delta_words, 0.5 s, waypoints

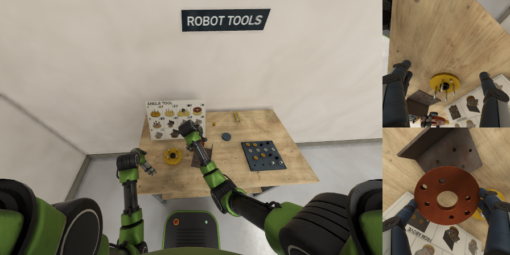R 29 737 451, 0 100 0, -64 0 -77, 111, tips 0 -63 146, 12 65 147, -12 65 146. L -261 749 318, 22 97 13, -50 0 86, 126, tips 0 75 145, 12 -74 147, -12 -74 147. Base. Head 0 52. Camera 846, 0 79 62, 100 0 0

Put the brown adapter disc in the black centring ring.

R left 153 down 14 near 47 cw 7 close 14t500542499i500465502m500463501 L left 1 tipaway 0 B500500500 E500500
